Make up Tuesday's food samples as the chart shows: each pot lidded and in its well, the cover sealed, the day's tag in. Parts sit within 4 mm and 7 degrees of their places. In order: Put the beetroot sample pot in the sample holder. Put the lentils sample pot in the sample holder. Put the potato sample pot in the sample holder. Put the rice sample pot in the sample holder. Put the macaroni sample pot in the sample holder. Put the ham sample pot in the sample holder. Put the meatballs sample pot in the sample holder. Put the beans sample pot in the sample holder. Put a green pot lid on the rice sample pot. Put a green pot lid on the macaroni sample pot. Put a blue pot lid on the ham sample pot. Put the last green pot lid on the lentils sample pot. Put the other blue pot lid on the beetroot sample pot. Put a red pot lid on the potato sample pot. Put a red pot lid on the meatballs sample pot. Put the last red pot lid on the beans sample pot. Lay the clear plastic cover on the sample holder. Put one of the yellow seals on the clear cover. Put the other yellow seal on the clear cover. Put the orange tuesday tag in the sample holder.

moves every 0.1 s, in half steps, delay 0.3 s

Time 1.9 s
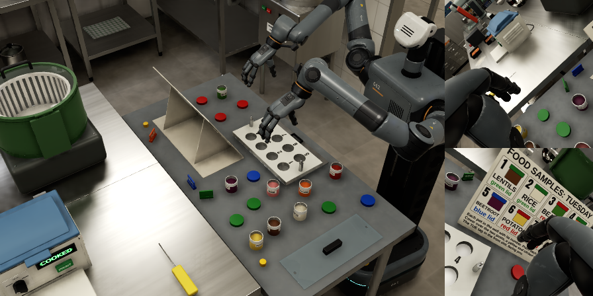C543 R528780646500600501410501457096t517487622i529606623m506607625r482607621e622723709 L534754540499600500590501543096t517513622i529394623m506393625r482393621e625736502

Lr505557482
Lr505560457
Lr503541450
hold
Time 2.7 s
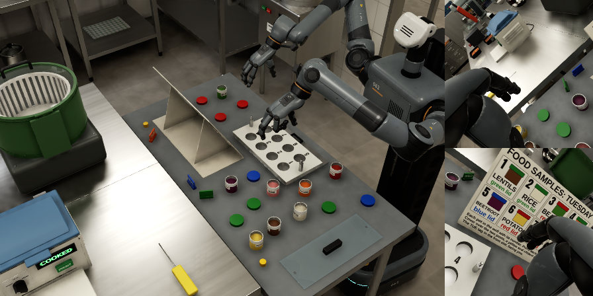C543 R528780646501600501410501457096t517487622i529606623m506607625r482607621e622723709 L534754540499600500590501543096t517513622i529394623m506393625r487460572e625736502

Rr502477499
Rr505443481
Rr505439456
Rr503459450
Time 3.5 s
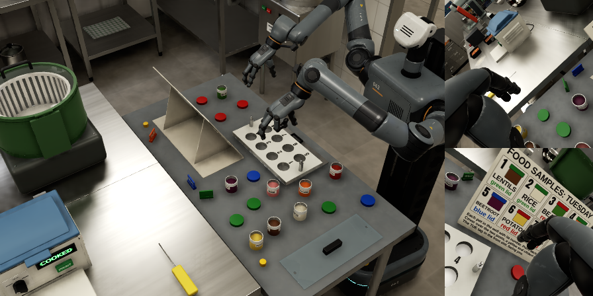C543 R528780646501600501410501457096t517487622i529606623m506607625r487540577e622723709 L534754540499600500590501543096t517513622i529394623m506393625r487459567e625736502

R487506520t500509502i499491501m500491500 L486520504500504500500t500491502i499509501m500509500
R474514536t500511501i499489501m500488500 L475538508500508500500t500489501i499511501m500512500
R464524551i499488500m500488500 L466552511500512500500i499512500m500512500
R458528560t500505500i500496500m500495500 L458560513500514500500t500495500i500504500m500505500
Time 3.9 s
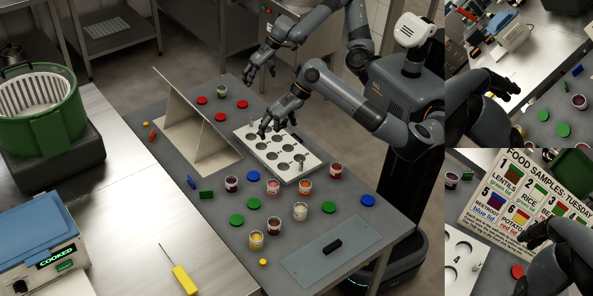C543 R527780647500600501410501457096t517489622i529604624m506605625r487540568e622723709 L533754540499600500590501543096t517511622i529396624m506395625r487459567e625737502

R451528566t500506500i500496500m500495500 L454566514500514500500t500494500i500504500m500505500
R447528567t500507501m500498500 L452570513500514500500t500493501m500502500r500500499
R447530567t500501500i500500499m500499500 L450570513501516502500t500498500i500500499m500501500
R448532569t500504500i500499500m500498500 L448572514501516502500t500496500i500501500m500502500
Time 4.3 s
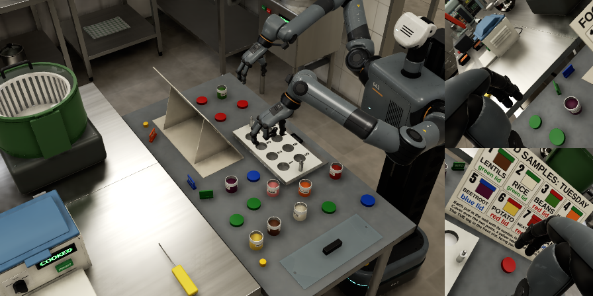C543 R519785658501600500410501457077t517499623i528592625m506593625r487540567e620724710 L526766543499600500594501535077t517501623i528408625m506407625r487459567e622741503

R450530571t500509500i500496501m500495500r500500498 L448572514500514500500t500501500m500501500
R450530571t499500500i500499500m500499500r500500499 L448572515500516500500
R450532571t500497500r500500501 L450572515501516502500
R453532566r500500501 L452570513501514502500
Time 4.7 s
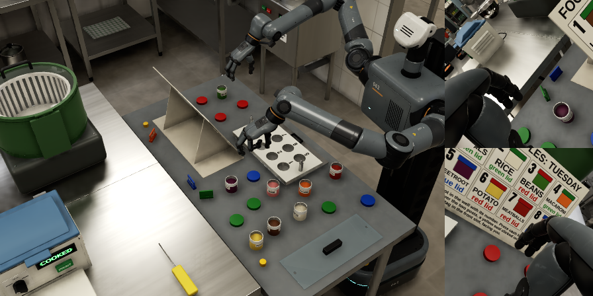C543 R509791671501600500410501457071t517503624i528591624m506591625r487540567e613728712 L516779545499600500597501525071t517496624i528409624m506409625r487459566e616749507

R457528559 L457562511501512502500
R463522549 L464550511501512502500
R473516538 L473540507501510502500
R482510525 L482528503501506502500
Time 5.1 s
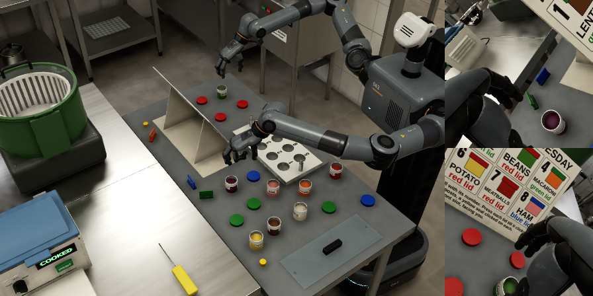C543 R497798687501600500410501457069t517504624i528590624m506590625r487540567e605734713 L504796549500600500599500513070t517497624i528410625m506410625r487460566e610757514

R491504513 L492514500
hold
hold
hold
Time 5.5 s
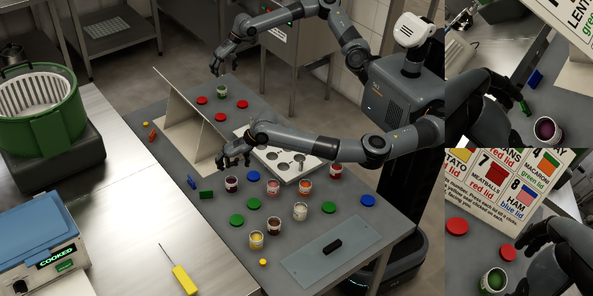C543 R492802695501600500410501457070t517503624i528590624m506590625r487540567e600738713 L498804550499600500600501506070t517497624i528410625m506410625r487460566e606762519

hold
L498512501t500497500i500503500m500503500
L497524503i500502500m500502500
L495538503t500488500i500506500m500506499r500500498
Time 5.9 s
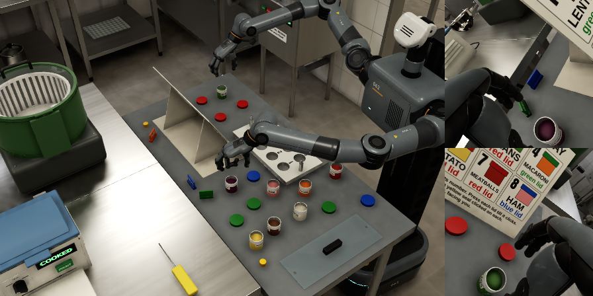C543 R492802695501600501410501457070t517503624i528590624m506590625r487540567e599738713 L498804550499600501600501507070t517497624i528410625m506410625r487460566e606762520

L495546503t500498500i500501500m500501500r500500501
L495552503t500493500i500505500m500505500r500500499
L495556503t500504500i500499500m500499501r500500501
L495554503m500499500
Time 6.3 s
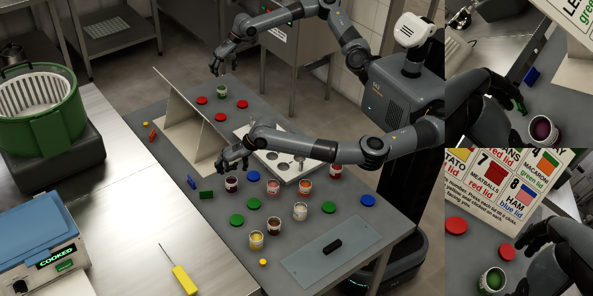C543 R492802695501600501410501457070t517503624i528590624m506590625r487540567e599738713 L497810551499600501600501507060t517490624i527414625m506414624r487459565e606764520

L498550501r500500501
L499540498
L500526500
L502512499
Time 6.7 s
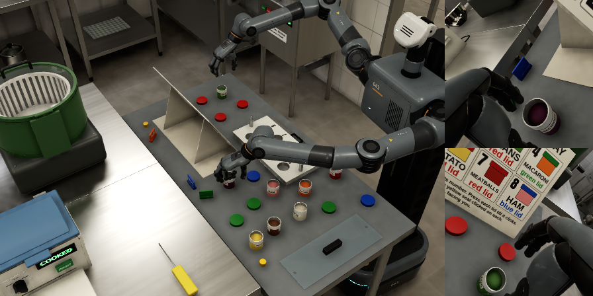C543 R491802695501600501410501457070t517503624i528590624m506590625r487540567e600738713 L496822551499600501600501507062t517492624i527414625m506414625r487460566e605769522

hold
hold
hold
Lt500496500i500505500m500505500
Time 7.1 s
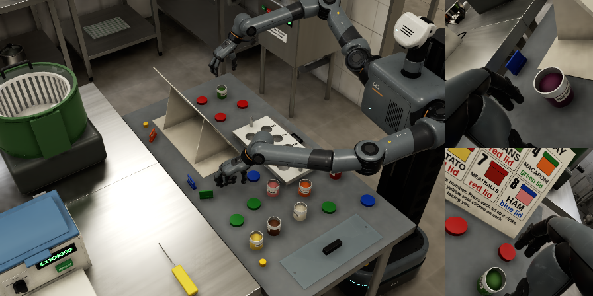C543 R491802695501600501410501457070t517503624i528590624m506590625r487540567e600738713 L496827551499600501600501507063t517493624i527414625m506413624r487459567e605772523

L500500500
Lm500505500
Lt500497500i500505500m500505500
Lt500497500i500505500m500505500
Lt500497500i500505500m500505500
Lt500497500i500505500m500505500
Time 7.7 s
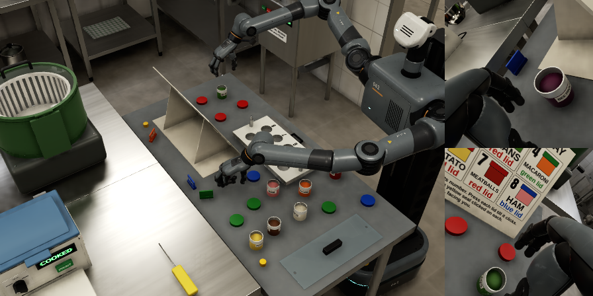C543 R491802695501600501410501457070t517503624i528590624m506590625r487540567e599738713 L496827551499600501600501507055t517490624i527418625m506418624r487459567e605772523

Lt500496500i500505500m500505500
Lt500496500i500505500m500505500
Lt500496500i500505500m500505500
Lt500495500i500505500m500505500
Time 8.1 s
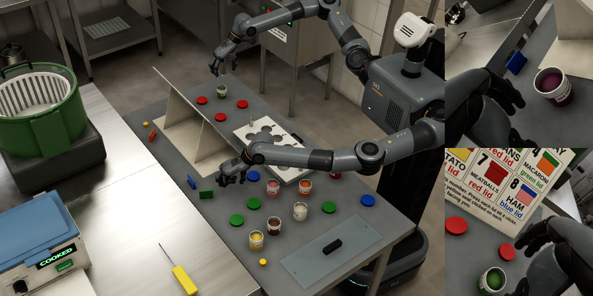C543 R491802695501600501410501457070t517503624i528590624m506590625r487540567e599738713 L496827551499600501600501507046t517487624i526424625m506424624r487459567e605772523

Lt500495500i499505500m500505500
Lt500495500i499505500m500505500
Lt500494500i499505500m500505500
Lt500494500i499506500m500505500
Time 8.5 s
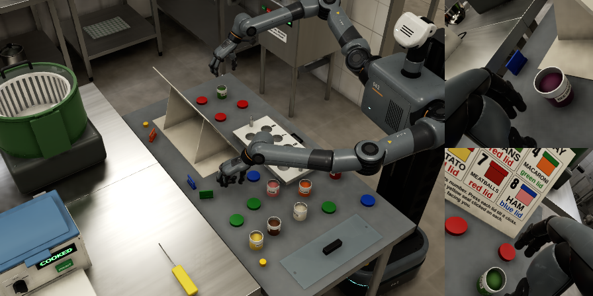C543 R491802695501600501410501457070t517503624i528590624m506590625r487540567e599738713 L496827551499600501600501507036t517482624i526430625m506430624r487459567e605772523

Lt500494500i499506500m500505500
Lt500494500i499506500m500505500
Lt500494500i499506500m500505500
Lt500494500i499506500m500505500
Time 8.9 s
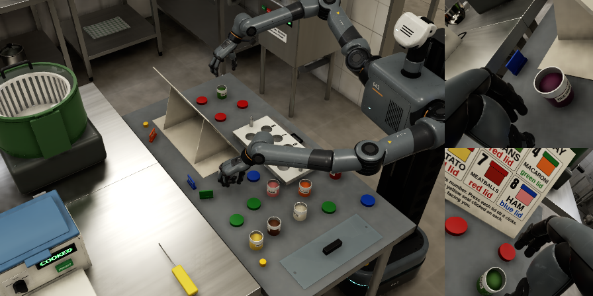C543 R491802695501600501410501457070t517503624i528590624m506590625r487540567e599738713 L496827551499600501600501507023t517476624i525436625m506436625r487459567e605772523

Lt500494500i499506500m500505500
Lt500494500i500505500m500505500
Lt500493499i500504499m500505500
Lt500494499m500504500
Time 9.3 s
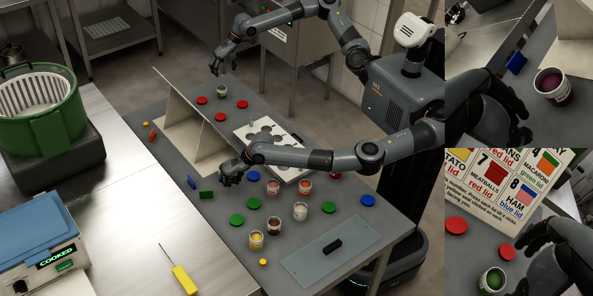C543 R492802695501600501410501457070t517503624i528590624m506590625r487540567e599738713 L496827551499600501600501507009t517469624i524443625m506442625r487459567e605772523

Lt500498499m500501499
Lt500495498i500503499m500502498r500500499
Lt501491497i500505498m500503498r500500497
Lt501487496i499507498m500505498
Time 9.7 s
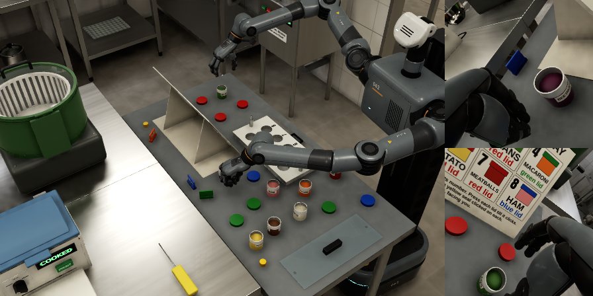C543 R491802695501600501410501457070t517503624i528590624m506590625r487540567e599738713 L496827551499600501600501507000t517462624i524448625m506448625r487459567e605772523

L498500501500498500500t501493498i500503499m500500499
L497500503500494500500t500511502i501486502m500484503r500500501
L495498505500490500500t501526502i503472502m500471503r500500502
L493498506500488500500t500534502i503467501m500468502r500500503
L491500506500486500500t500529499i502478499
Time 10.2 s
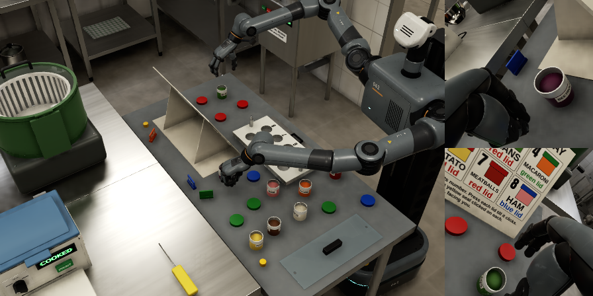C543 R492802695501600501410501457070t517503624i528590624m506590625r487540567e599738713 L496827551499600501600501507000t517459623i524448625m506450623r487459564e605772523

L490500509500484500500i501485498m500485499
L491498506500486500500m500492499
L495500505500490500500
L496500509
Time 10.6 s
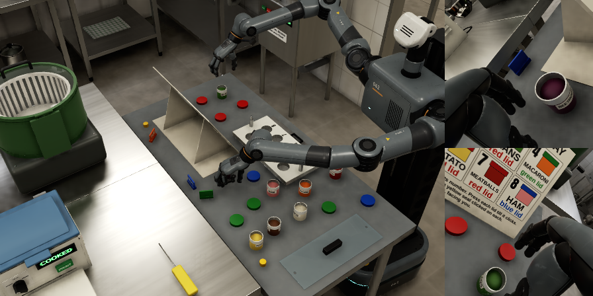C543 R492802695501600501410501457070t517503624i528590624m506590625r487540567e599738713 L495827552499600501599501516054t517489625i527417626m506418626r487460566e603771527

L496498516
L494498526
L491498537
L490500542
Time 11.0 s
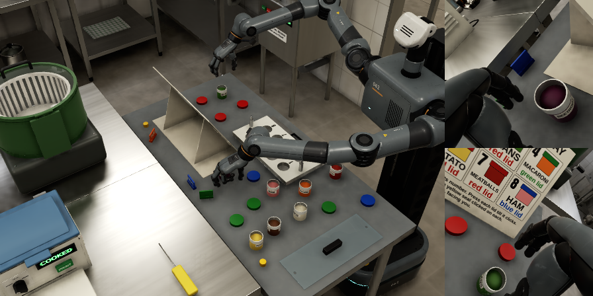C543 R492802695501600501410501457070t517503624i528590624m506590625r487540567e600738713 L493827554499600501597501523069t517496623i527410625m506410625r487459567e602770531

L489500544
L491500537
L494500526
L497500513
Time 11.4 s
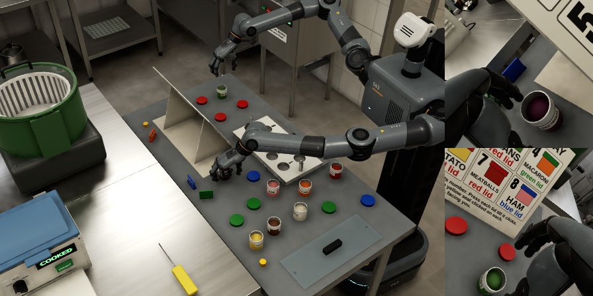C543 R491802695501600501410501457070t517503624i528590624m506590625r487540567e599738713 L492827561499600501597501523069t517496623i528410625m506410625r487459567e600769538

hold
L500500500500498500500
hold
hold
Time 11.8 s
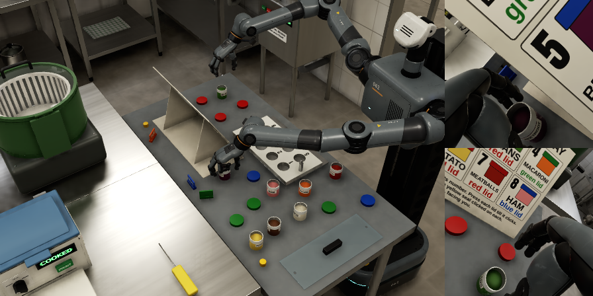C543 R492802695501600501410501457070t517503624i528590624m506590625r487540567e600738713 L490827567499600501597501523070t517496623i528410625m506410625r487459567e599769545

Lt500493501i500504500m500506500
Li499510500m500510500
Lt500494500i499510500m500505500
Lt500497500i500503500m500505500
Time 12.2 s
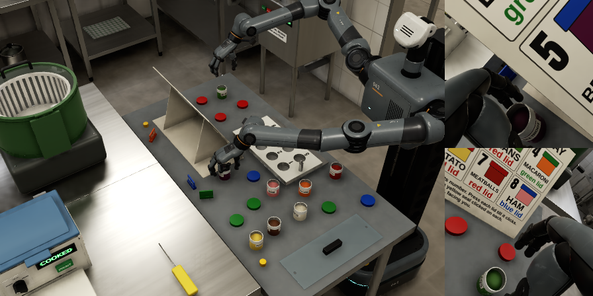C543 R491802695501600501410501457070t517503624i528590624m506590625r487540567e599738713 L490827567499600501597501524070t517496623i528410625m506410625r487459567e599769545

Lt500497500i500502500m500503500
Lt500501500m500501500
Lt500495499i500505499m500503499r500500499
Lt500499500i500501500m500501500r500501500
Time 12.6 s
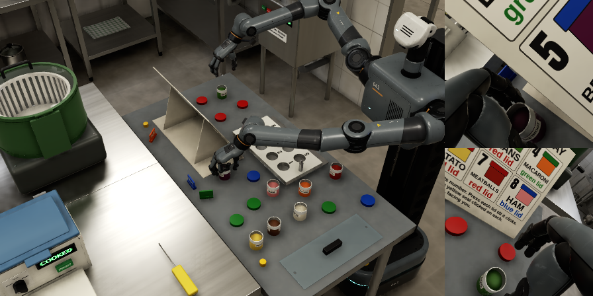C543 R491802695501600501410501457070t517503624i528590624m506590625r487540567e599738713 L490827567499600501597501524054t517489624i527419625m506417625r487459567e599769545

Lt500496500i500502500m500503500
Lt499500500i500499500m500499500
Lm500499500
Lm500499500r500499500
hold
Li500501500m500501500
Lt501492500i500504500m500504500r500500499
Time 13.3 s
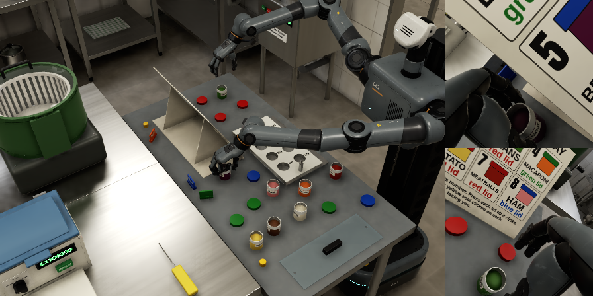C543 R491802695501600501410501457070t517503624i528590624m506590625r487540567e599738713 L490827567499600501597501524049t516486623i526421625m506420625r487460567e599769545

Lt500498500i500502500m500502500r500501500
Lt501494500i500503500m500503500r500501500
Lt501487498i499507499m500507498r500500497
Lt501485497i499508499r500500497
Lt501487498i499508499m500507499r500500497
Lt501491498i500506499m500505499r500500497
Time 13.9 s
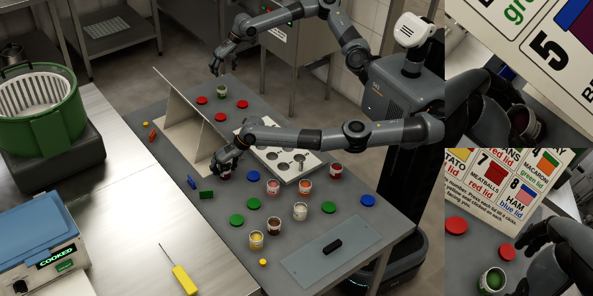C543 R491802695501600501410501457070t517503624i528590624m506590625r487540567e599738713 L490827567499600501597501524042t517482624i526423625m506424624r487460567e599769545

Lt500494499i500505499m500504499
Lt500496500i500504500m500502500r500500497
Lt500497500i500503500m500501500r500500497
L501488498t501498500i500502500r500499499
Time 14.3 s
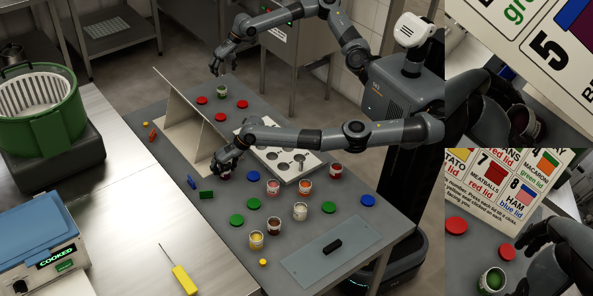C543 R491802695501600501410501457070t517503624i528590624m506590625r487540567e599738713 L490827567499600501597501524038t517480623i526425624m506425624r487460562e599769545

L507468494t501498500i500501500m500501500r500499501
L520452491t501499500m500501500r500499502
L541446491t500499500m500499500r500500503
L563452494r500500503e524482407
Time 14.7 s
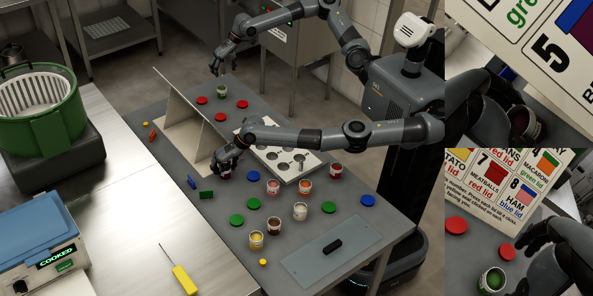C543 R491802695501600501410501457070t517503624i528590624m506590625r487540567e600738713 L490825567499600501597501524040t517481624i526425625m506425624r487460560e599768545

L578464498
L586476507t500499500i500501500m500501500r500500502
L591484516
L590492522t500501500m500501500r500501503
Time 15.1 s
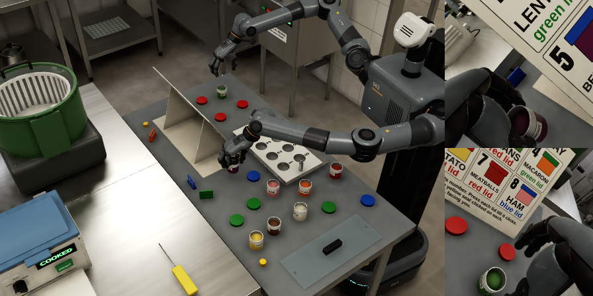C543 R491802695501600500410501457070t517503624i528590624m506590625r487540567e599738713 L500815566498600500597502524041t517482624i526425625m506424625r487459563e602764529

L589498526t500501500
L478500493500500500500
hold
hold
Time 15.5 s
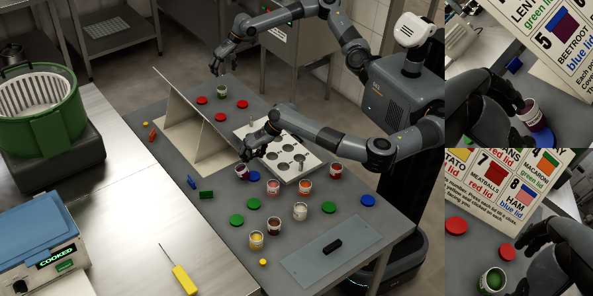C543 R492802695501600500410501457070t517503624i528590624m506590625r487540567e599738713 L519812569498600501597502524039t517481624i526425625m506425625r487460566e609760514

L499502502
hold
L499500498500500500500t500503500i500496500m500496500
L489506497500504494500t500509500i501490500m500490500
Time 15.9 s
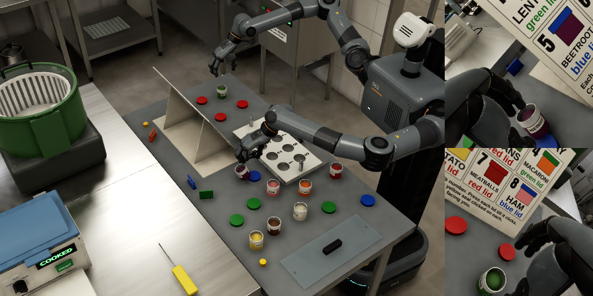C543 R491802695501600501410501457070t517503624i528590624m506590625r487540567e600738713 L513812568498600500597502524040t517482624i526425625m506425625r487460567e608760516

L478512493503508487500t500512500i501487500m500487500
L469516492503510481500t500510500
L464518489503512479500
L461520492505514478500
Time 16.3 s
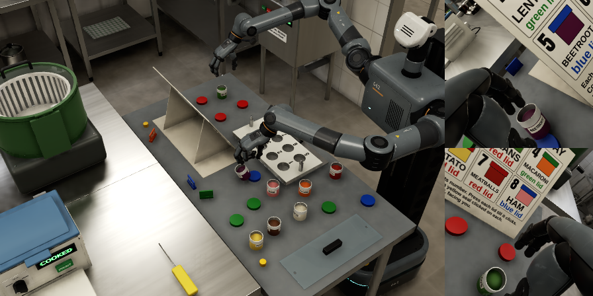C543 R492802695500600501410501457070t517503624i528590624m506590625r487540567e600738713 L512813567501600501598499522051t517487624i527419625m506419625r487460567e607761517

L465526493505512478500
L480536495503508481500
L497540497500504485500
L508536498499502490500
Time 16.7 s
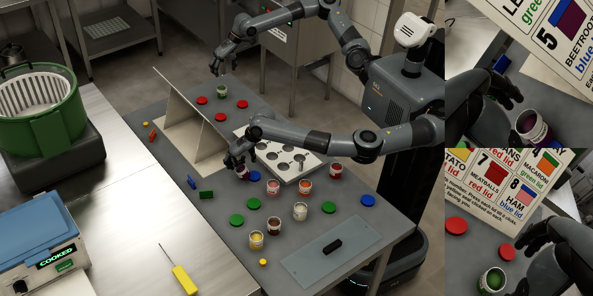C543 R492802695500600501410501457070t517503624i528590624m506590625r487540567e600738713 L505817565518598503598482513066t517494624i527412625m506412625r487460567e602764528

L510530499500500492500
L508522500500500494500
L506516500
hold
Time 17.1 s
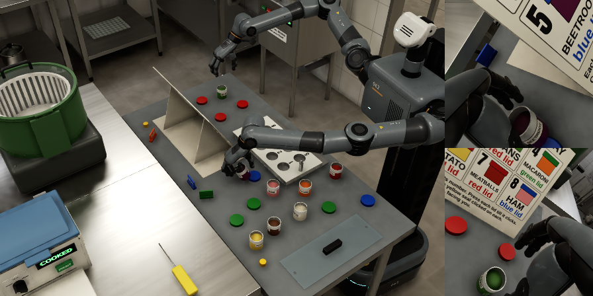C543 R492802695501600501410501457070t517503624i528590624m506590625r487540567e600738713 L505825565529596503595471509066t517494624i527412625m506412625r487460567e599767540

hold
hold
Lt500496500i500503500m500504500
Lt500491500i499509500m500510500
